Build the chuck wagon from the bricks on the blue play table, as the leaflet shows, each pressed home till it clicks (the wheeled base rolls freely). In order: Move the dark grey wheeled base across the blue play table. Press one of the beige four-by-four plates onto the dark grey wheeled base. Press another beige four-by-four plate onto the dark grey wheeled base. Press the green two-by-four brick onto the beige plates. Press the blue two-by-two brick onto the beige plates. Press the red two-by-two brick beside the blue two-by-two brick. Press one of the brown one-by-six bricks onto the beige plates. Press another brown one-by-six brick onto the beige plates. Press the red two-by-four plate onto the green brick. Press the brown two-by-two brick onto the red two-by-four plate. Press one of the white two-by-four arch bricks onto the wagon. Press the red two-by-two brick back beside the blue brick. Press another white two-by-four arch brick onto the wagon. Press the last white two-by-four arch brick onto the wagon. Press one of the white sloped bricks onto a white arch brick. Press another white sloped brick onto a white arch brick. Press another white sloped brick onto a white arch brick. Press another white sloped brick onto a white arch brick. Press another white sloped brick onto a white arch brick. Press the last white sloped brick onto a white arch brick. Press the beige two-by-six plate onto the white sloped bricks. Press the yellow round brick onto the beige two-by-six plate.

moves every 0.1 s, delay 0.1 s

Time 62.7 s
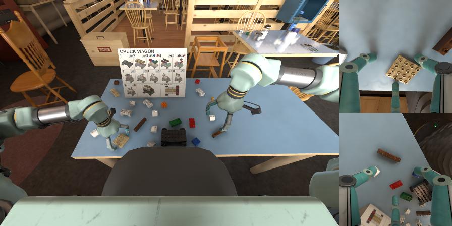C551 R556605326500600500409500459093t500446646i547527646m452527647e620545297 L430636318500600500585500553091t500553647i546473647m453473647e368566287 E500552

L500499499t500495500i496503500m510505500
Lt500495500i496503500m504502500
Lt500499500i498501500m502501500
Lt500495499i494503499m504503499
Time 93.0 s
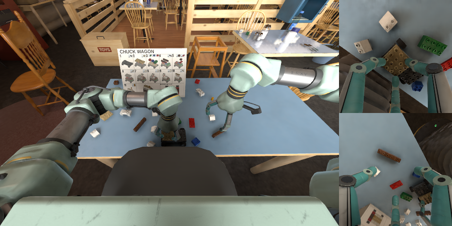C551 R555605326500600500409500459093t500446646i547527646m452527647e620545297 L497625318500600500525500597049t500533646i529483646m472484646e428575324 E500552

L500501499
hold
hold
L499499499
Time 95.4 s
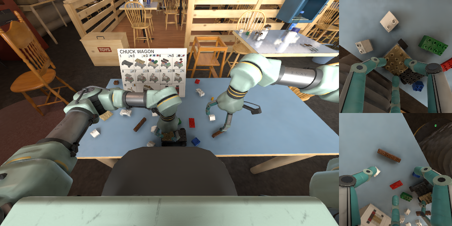C551 R555605326500600500409500459093t500446646i547527646m452527647e620545297 L497625317500600500525500597047t500531646i528485646m473485646e427575324 E500552

hold
L499501499
L499502499
hold
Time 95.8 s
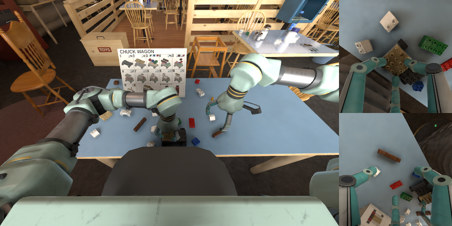C551 R555605326500600500409500459093t500446646i547527646m452527647e620545297 L497625317501600501525499597047t500531646i528485646m473484646e427575324 E500552

hold
L499502499
L499503499
hold
hold
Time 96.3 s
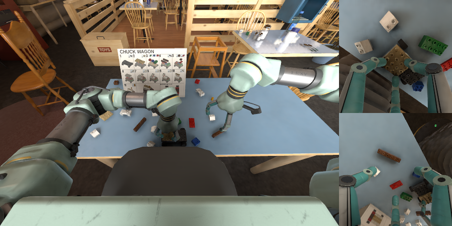C551 R555605326500600500409500459093t500446646i547527646m452527647e620545297 L497625317501600501525499597047t500530646i528485646m473484646e427575324 E500552

L499503499499500501500
hold
L499504499
hold
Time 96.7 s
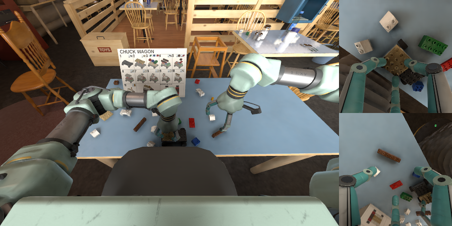C551 R555605326500600500409500459093t500446646i547527646m452527647e620545297 L497625317500600501525499597047t500530646i528484646m473484646e427575324 E500552

L499499499500500500500
hold
hold
hold
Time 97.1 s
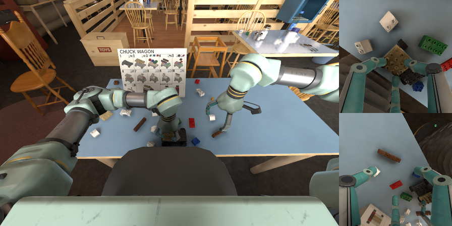C551 R555605326500600500409500459093t500446646i547527646m452527647e620545297 L497625317500600501525499597047t500530646i528484646m473484646e427575324 E500552

hold
L499499499
hold
L499499498
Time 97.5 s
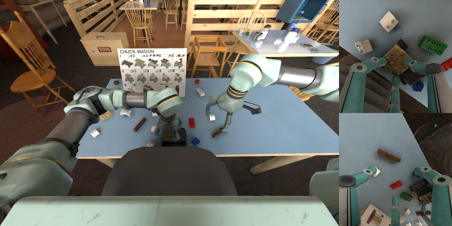C551 R555605326500600500409500459093t500446646i547527646m452527647e620545297 L497625317500600501525499597047t500530646i528484646m473484646e427575324 E500552

hold
hold
L499500498499500500500
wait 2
L500501499
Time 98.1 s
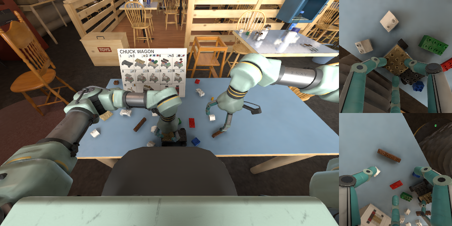C551 R555605326500600500409500459093t500446646i547527646m452527647e620545297 L497625317500600501525499597046t500531646i528485646m473485646e427575324 E500552

hold
L500502499
hold
L499503499
